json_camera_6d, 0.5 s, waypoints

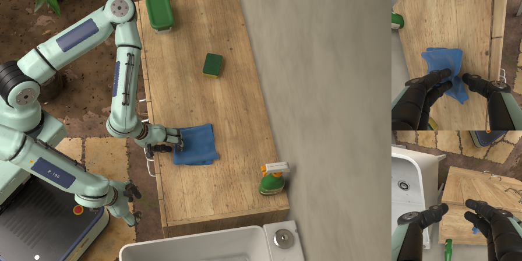R -196 243 1625, 31 29 91, -27 -89 37, 36, tips 0 -30 176, 15 28 178, -15 29 178. L -83 57 1814, 55 30 78, -82 35 44, 22, tips 0 23 177, 15 -21 178, -15 -21 178. Camera 2509, 1 -44 -90
{"right": {"position": [-0.196, 0.243, 1.625], "rotation": [-0.909, 0.365, 0.201, -0.273, -0.886, 0.374], "gripper": 0.036, "thumb": [0.000, -0.030, 0.176], "index": [0.015, 0.028, 0.178], "middle": [-0.015, 0.029, 0.178]}, "left": {"position": [-0.083, 0.057, 1.814], "rotation": [0.145, 0.885, -0.442, -0.824, 0.355, 0.441], "gripper": 0.022, "thumb": [0.000, 0.023, 0.177], "index": [0.015, -0.021, 0.178], "middle": [-0.015, -0.021, 0.178]}}

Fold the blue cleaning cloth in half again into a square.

{"right": {"position": [-0.196, 0.243, 1.625], "rotation": [-0.909, 0.365, 0.202, -0.273, -0.886, 0.375], "gripper": 0.036, "thumb": [0.000, -0.029, 0.176], "index": [0.015, 0.028, 0.178], "middle": [-0.015, 0.028, 0.178]}, "left": {"position": [-0.094, 0.022, 1.738], "rotation": [0.146, 0.886, -0.441, -0.825, 0.355, 0.441], "gripper": 0.037, "thumb": [0.000, 0.030, 0.177], "index": [0.015, -0.028, 0.178], "middle": [-0.015, -0.028, 0.178]}}
